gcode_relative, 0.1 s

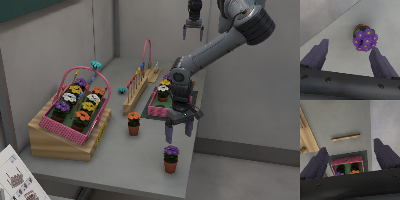R 240 -460 282, 0 0 -100, -100 -1 0, 93. L 193 506 147, 0 -1 -100, 71 71 0, 86. Base. Camera 92 1612 834, 18 -88 -43, -98 -21 3

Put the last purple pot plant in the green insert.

T2 G91 G1 X-1.5 Y14.3 Z-3.7
